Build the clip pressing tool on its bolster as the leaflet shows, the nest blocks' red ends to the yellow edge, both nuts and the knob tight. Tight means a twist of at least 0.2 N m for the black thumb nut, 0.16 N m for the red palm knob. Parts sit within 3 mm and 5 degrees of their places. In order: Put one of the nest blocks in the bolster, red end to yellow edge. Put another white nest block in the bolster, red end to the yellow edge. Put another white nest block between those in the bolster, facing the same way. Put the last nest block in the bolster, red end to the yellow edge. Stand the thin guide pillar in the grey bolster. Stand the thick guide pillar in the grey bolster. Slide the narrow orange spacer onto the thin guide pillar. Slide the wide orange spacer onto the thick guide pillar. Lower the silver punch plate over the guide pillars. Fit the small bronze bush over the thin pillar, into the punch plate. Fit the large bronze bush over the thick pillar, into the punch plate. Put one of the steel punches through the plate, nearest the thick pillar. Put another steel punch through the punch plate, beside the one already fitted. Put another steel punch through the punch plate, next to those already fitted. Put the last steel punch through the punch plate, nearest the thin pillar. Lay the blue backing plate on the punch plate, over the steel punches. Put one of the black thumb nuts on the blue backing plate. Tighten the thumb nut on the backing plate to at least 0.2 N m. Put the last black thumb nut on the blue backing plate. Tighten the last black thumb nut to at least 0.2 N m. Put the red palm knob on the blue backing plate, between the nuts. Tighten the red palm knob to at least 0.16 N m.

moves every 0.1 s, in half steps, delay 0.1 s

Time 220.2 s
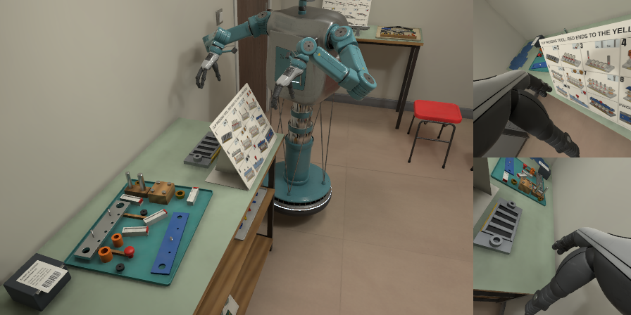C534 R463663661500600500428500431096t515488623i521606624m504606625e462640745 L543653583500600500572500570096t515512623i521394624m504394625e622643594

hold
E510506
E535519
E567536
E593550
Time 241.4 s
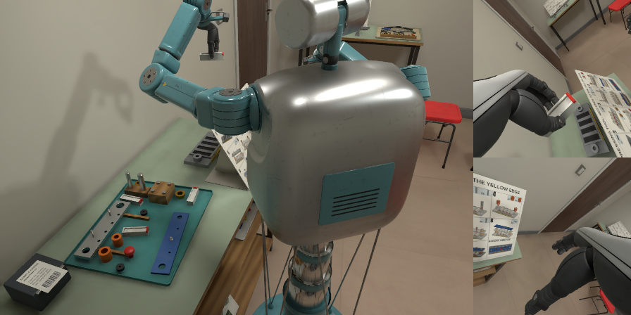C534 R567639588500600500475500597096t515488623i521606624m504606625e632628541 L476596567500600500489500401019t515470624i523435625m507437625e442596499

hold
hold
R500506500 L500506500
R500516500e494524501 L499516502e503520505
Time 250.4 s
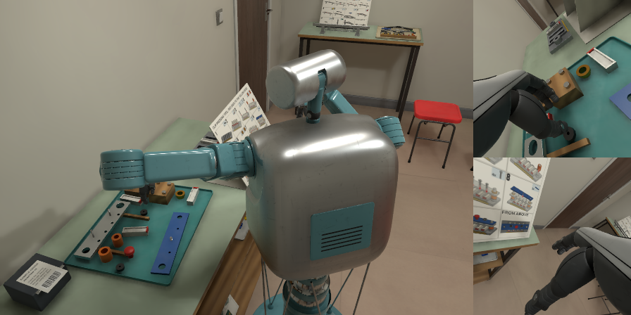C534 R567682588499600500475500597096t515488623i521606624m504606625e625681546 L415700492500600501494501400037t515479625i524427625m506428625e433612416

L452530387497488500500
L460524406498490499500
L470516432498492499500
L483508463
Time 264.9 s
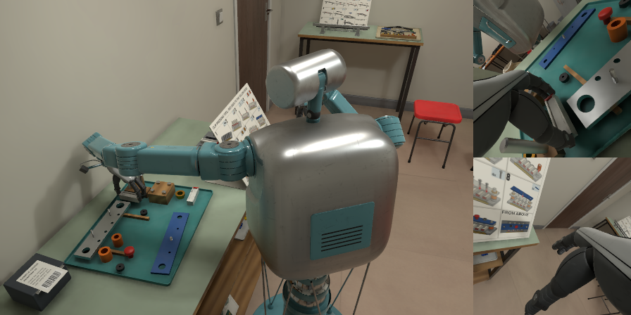C534 R567682588500600500475500597096t515488623i521606624m504606625e625681546 L394708508500600500405500531079t515500624i524406626m507406625e419643472

L502480501
hold
hold
hold
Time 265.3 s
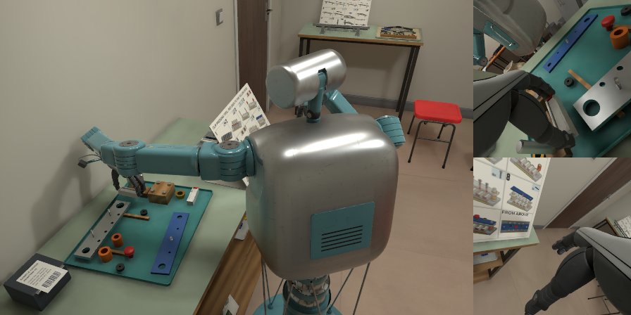C534 R567682588500600500475500597096t515488623i521606624m504606625e625681546 L394703509500600500405500531079t515500624i524406626m507406625e418642471

L497478500500482500500
L493454502500460500500
L489432504502436501500
L488426508500422500500
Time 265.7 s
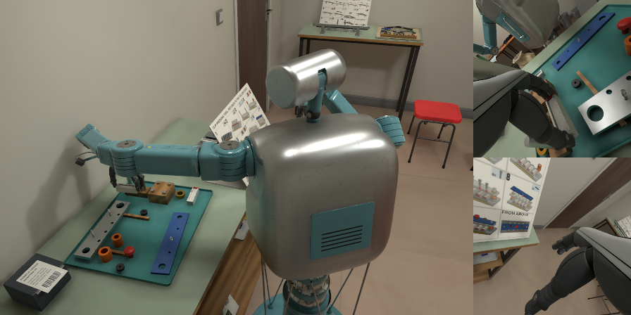C534 R567682588499600500475500597096t515488623i521606624m504606625e625681546 L393697509500600500401500511079t515500624i524406626m507406625e418640468

L487434507501414498500
L487452507501412498500
L487470507501410498500
L487484507500410500500
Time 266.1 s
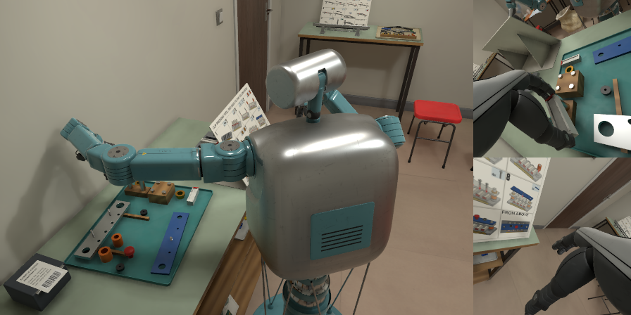C534 R567682588499600500475500597096t515488623i521606624m504606625e625681546 L390684511500600500418500443079t515500624i524406626m507406625e417636451

L487494507500412500500
Re499500502 L487498507500412500500e516508423
L487500507503410500500
L487502510503410500500
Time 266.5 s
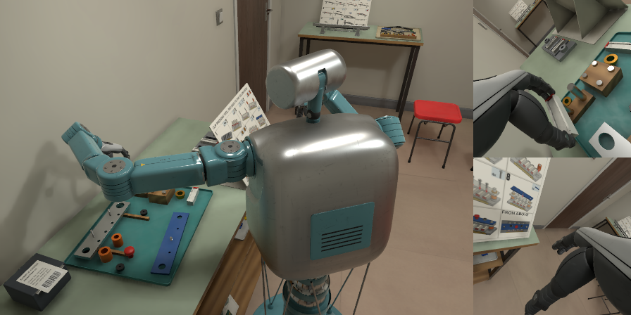C534 R567682588500600500475500597096t515488623i521606624m504606625e625681546 L388682513500600499463499407079t515500624i524406626m507406625e419637438

L487504507500412500500
L487504507500412500500
L487502507502414501500
L487502507502418501500
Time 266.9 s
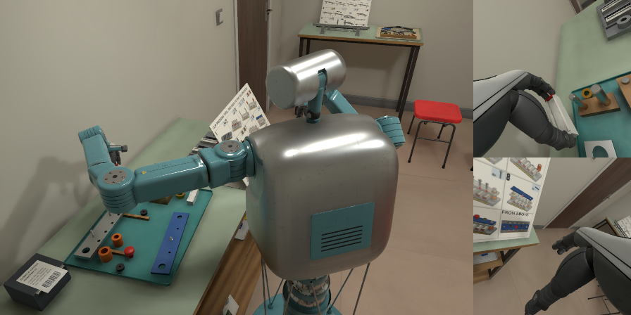C534 R567682588499600500475500597096t515488623i521606624m504606625e625681546 L384683514500600499535499406079t515500624i524406626m507406625e423637427

L489502507502434501500
L493502505500452500500
L496500502500474500500
hold
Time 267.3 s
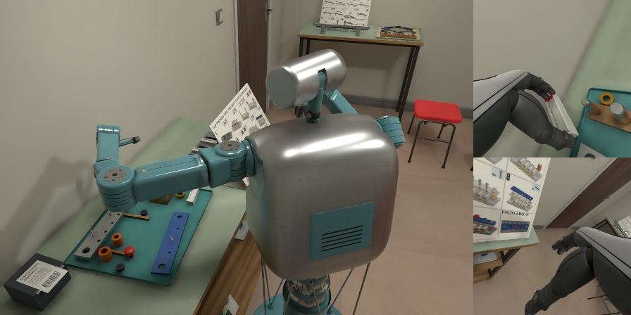C534 R567682588500600500475500597096t515488623i521606624m504606625e625681546 L383683515500600500565500424079t515500624i524406626m507406625e422636428

hold
hold
R500496500 L500496500
R500488500e497490497 L500488500e501486498
R501474498e495478493 L501476498e500466497
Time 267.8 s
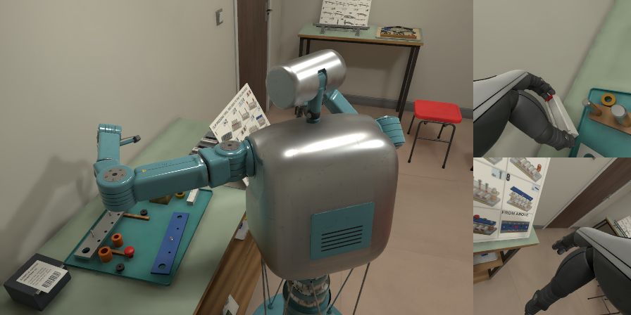C534 R567681588499600500475500597096t515488623i521606624m504606625e625680546 L382682515500600500566500425079t515500624i524406626m507406625e422635428

R501464498e496466489 L501464498e500450497
R501456498e493458489 L501454498e500446497
R498448499e491452492 L500446500e500446497
R498448499e493452492 L500448500503500500500e500450497
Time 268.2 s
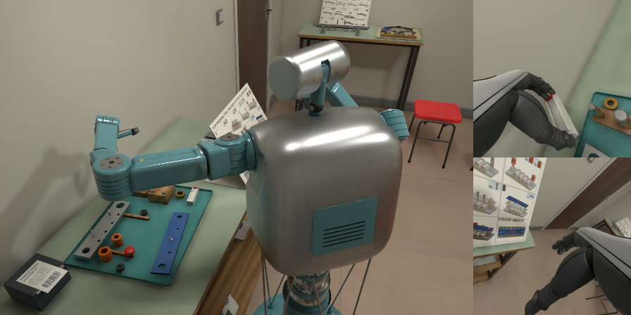C534 R567672587499600500475500597096t515488623i521606624m504606625e624674544 L383674515500600500566500425079t515500624i524406626m507406625e422627428

R500452500e496454492 L500452500e500452497
R501460498e499458489 L500458500500500500500e500454500
R500460500e499458489 L500460500e499456502
R499456502e498454490 L500456500e500454500
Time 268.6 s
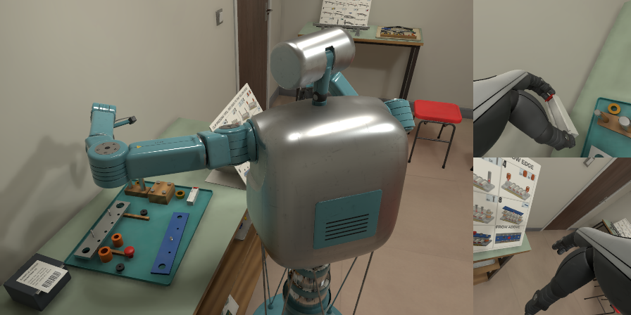C534 R567663587500600500475500597096t515488623i521606624m504606625e623664543 L383664515500600500566500425079t515500624i524406626m507406625e422616427

R500454500e499454492 L500454500e500454500
R500456500e499456492 L500456500e499456502
R500460500e498458490 L500460500e499458502
R500458500e498458490 L500458500e499458502
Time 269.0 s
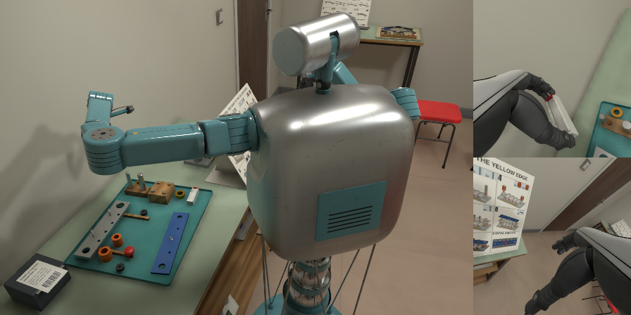C534 R567652587499600500475500597096t515488623i521606624m504606625e622652540 L383654515500600500566500425079t515500624i524406626m507406625e422604427

R500460500e499458492 L499458502e499456502
R502462501e499460492 L500460500e499458502
R502462501e496460492 L500462500e499460502
R499460502e495458493 L500460500e499458502
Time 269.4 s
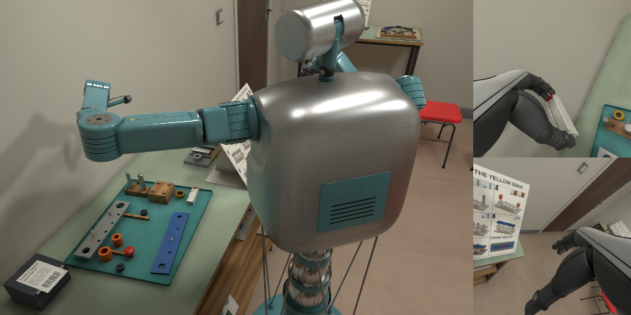C534 R567643587500600500475500597096t515488623i521606624m504606625e621643538 L383645515500600500566500425079t515500624i524406626m507406625e422595427

R499464502e496462492 L500464500e499458502
R500474500e497468488 L500472500e500462503
R500486500e498482490 L499484502e499474504
Re498494496
